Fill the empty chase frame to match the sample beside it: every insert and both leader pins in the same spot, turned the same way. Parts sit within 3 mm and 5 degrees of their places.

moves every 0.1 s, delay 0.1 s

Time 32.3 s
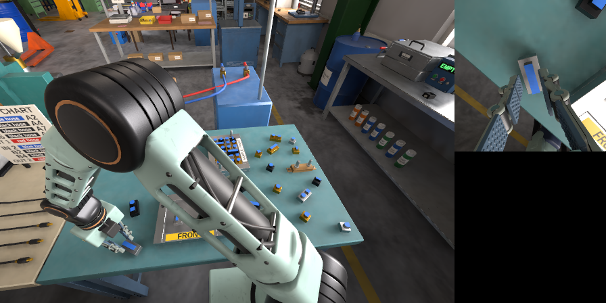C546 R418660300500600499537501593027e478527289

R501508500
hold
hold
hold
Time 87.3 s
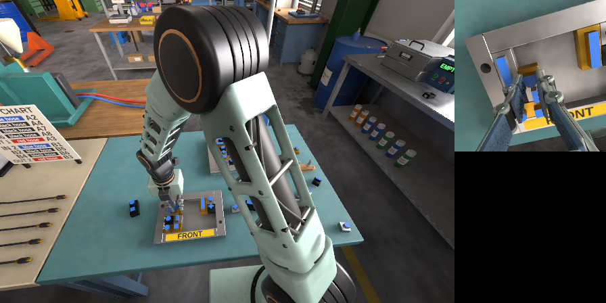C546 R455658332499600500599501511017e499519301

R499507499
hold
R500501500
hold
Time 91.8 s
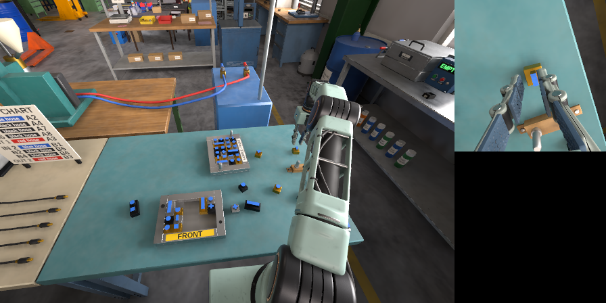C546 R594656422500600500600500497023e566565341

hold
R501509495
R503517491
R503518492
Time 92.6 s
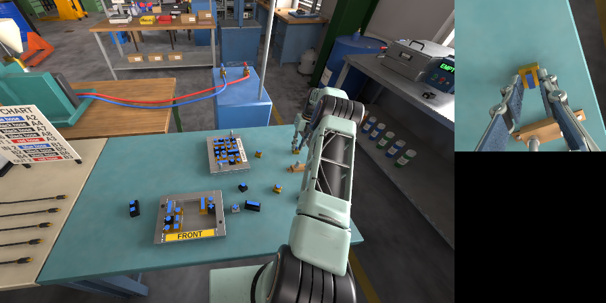C546 R595664419500600500600500497023e568564341

hold
R500500500500500500477
R500500500
hold
hold
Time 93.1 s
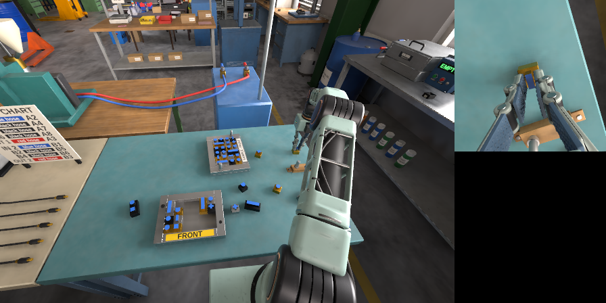C546 R595664419500600500600500497009e568564341

hold
hold
R500497500
R500482500
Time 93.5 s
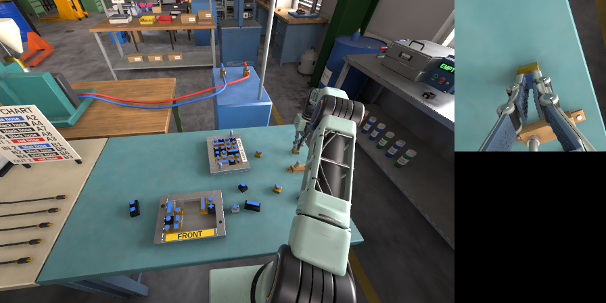C546 R595664419500600500600500497008e568564341

R500467501
R500472500
hold
R500500500
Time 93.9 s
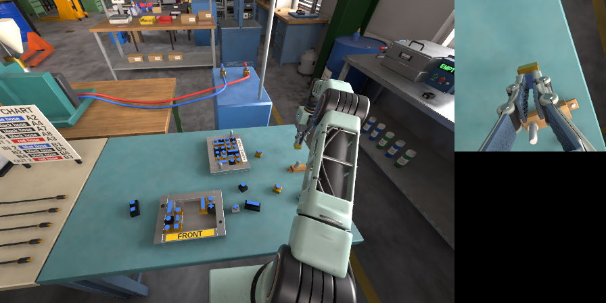C546 R595654419500600500600500497008e567560340

hold
R497498499500499500500
R485497492500494500500
R470496483500489500500
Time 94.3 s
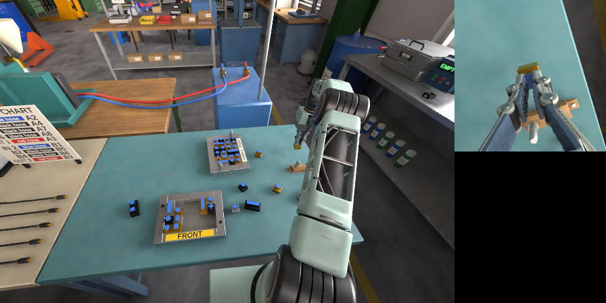C546 R594654418500600500600500498008e567559339

R456493475500485500500
R449492471500483500500
R446493469499481500500
R445494468499481500500
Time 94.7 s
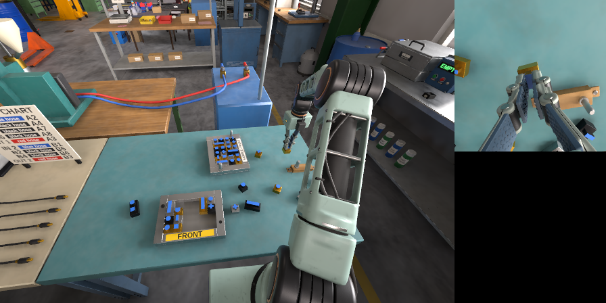C546 R575652408500600501598499521008e560542333

R446494468499481500500
R446493469499481501500
R446494469499481501500e486480483
R446495469499481501500
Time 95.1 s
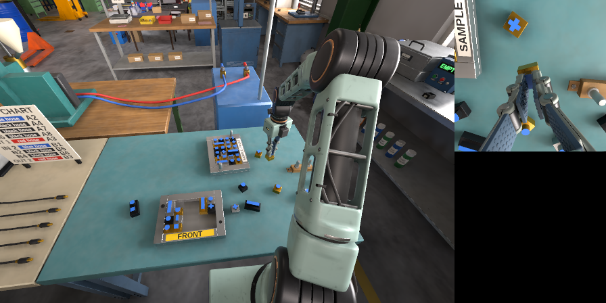C546 R551649394501600501588499548008e551529324

R445495469499481501500
R445494470499481500500
R447495470499481500500
R446496469499481501500
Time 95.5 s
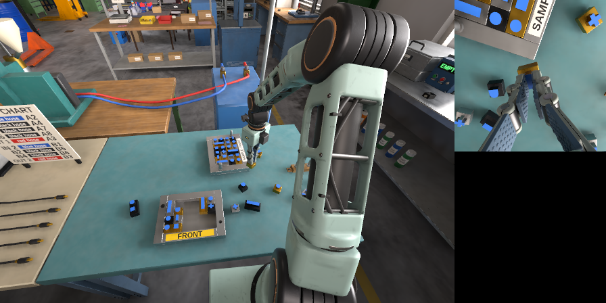C546 R527647381501600501571499571008e544521317

R446496469499481501500
R446496469499481500500
R445496469500481500500
R447497470500481500500
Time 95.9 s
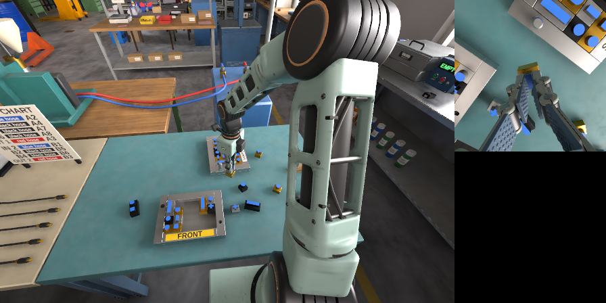C546 R504646367501600500547500588008e535516312

R447498470499481501500
R446499470499481501500
R445499469499481500500
R446500469500482500500
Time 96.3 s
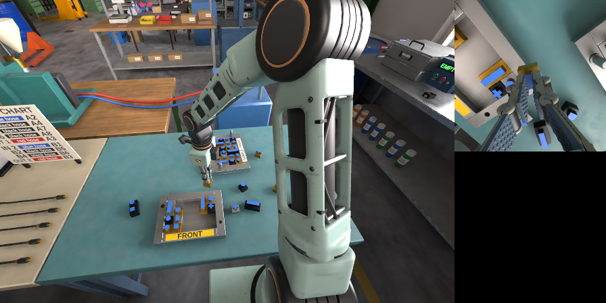C546 R480645354500600500520500598008e526515309

R450501472500483501500
R452502473500483501500
R463504480500487501500
R474506485500491501500
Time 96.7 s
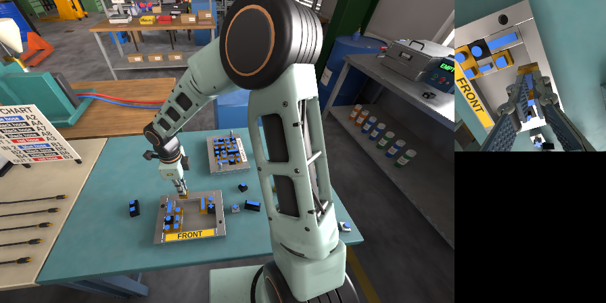C546 R459646342501600500495500600008e516517309

R487508493500495501500
R495509497
R500506500
R501503500
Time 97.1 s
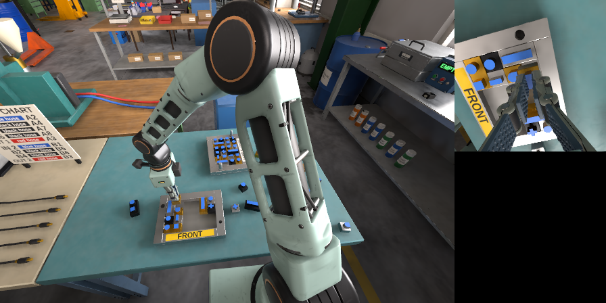C546 R454650339500600500489500599008e511520311

hold
hold
hold
R501506501
R503513502
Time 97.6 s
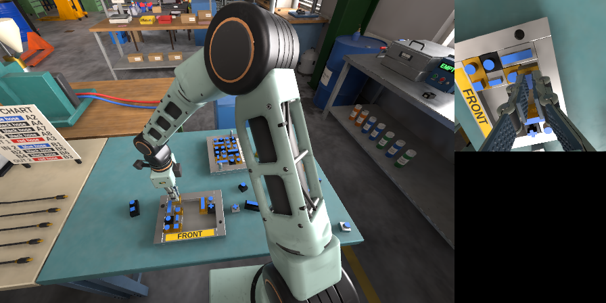C546 R454651339500600500489500599008e511520311

R502515501
R501512500
R500511500500501500500
R499511500
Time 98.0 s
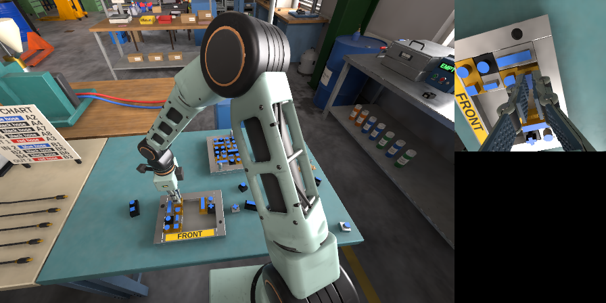C546 R455656339500600500489500599008e509523314

R499510500
R499507500
hold
R500501500
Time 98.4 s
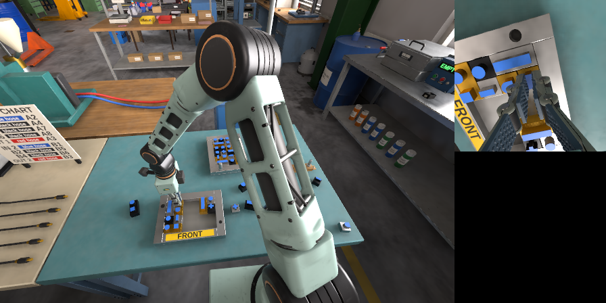C546 R454661340500600500489500599008e507525316

hold
hold
R500501500500500500515
R500501500500500500510
hold
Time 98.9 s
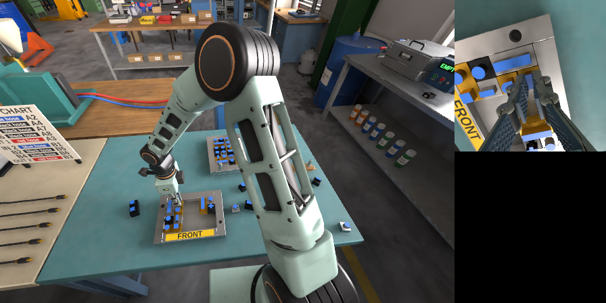C546 R454661340500600500489500599013e507525316

hold
R500494500
R500484500
R506479505500501500500
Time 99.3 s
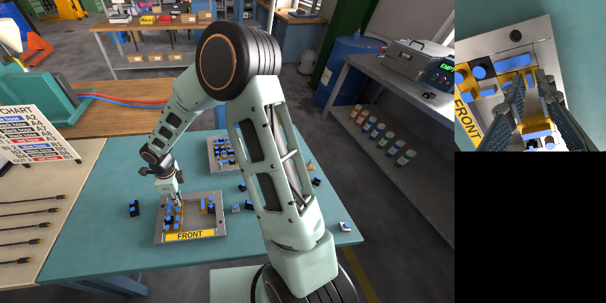C546 R454659339500600500489500599018e507525315

R517481515500503500500
R529485526499505500500
R539487533499507500500
R543489537500507500500
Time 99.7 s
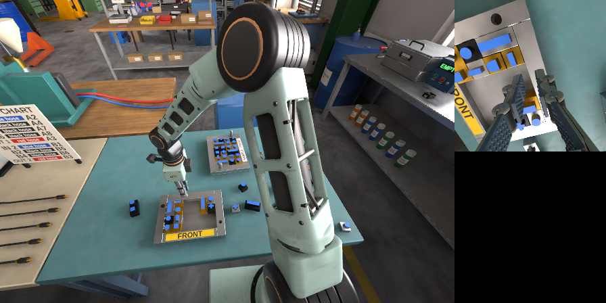C546 R463651348500600500495500600018e515521314

R545490538500508500500
R545491539500508500500
R545492539500508499500
R544494538500508499500
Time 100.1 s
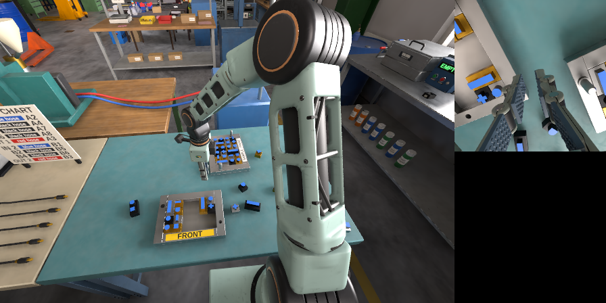C546 R483647364499600500507500600018e526519315

R545497539500508500500e523507511
R546500540500508500500e523510513
R546501539501508499500e520512514
R544503538501508499500e518514514
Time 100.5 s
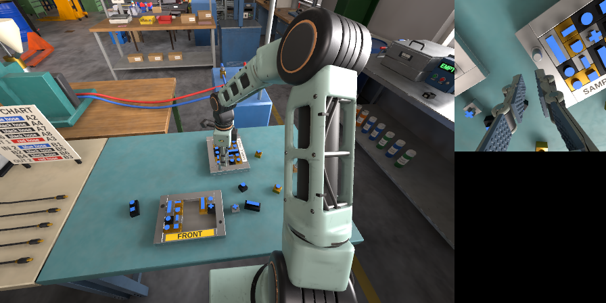C546 R503646381500600499519501598018e536523320

R544505538500508500500
R545507539500508500500
R546508540501508500500
R543509538501508500500
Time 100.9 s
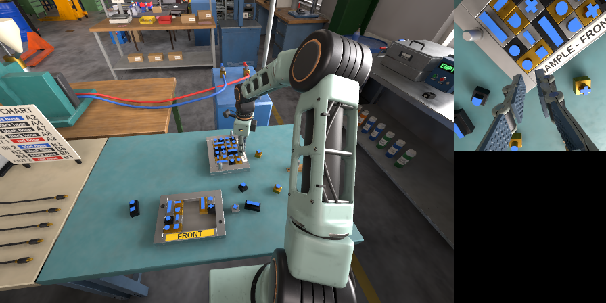C546 R522648398500600499530501595018e544530327

R540509535501507499500
R534510530501506499500
R526511523501505499500
R516512514
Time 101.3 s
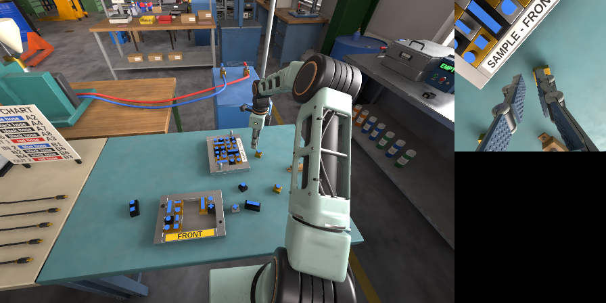C546 R539652412500600499540501592018e550541335

R506511505501501500500
R501507501
R500503500
hold
